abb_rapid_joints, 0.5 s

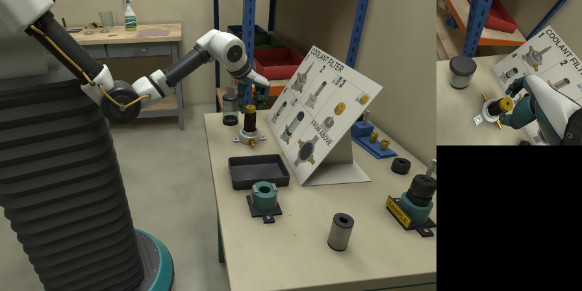R joints 25 3 93 10 -82 -9, 562 -226 121, 0 1 -100, 98 19 0, 45, tips 15 17 124, 23 77 125, 6 76 125, -10 41 65, -21 39 59. Torso joints 461. Base. Camera 109 -951 491, 36 78 -52, 90 -43 -2
MoveAbsJ [25.1,3.1,93.2,10.4,-81.9,-9.5], vmax, fine, tool0;
g_MoveTo 44.8;
Set_thumb [15.0,16.6,124.5];
Set_index [23.2,76.6,125.3];
Set_middle [6.3,76.2,125.5];
Set_ring [-10.1,40.9,65.0];
Set_little [-21.3,38.9,59.3];
Set_torso [460.6];
Set_base [0.0,0.0,0.0];

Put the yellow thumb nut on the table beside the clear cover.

MoveAbsJ [29.6,-11.4,77.7,-39.8,-85.2,51.3], vmax, fine, tool0;
g_MoveTo 43.9;
Set_thumb [15.0,16.7,124.5];
Set_index [23.2,76.7,125.3];
Set_middle [6.3,76.3,125.5];
Set_ring [-10.0,40.4,65.9];
Set_little [-20.9,38.7,59.7];
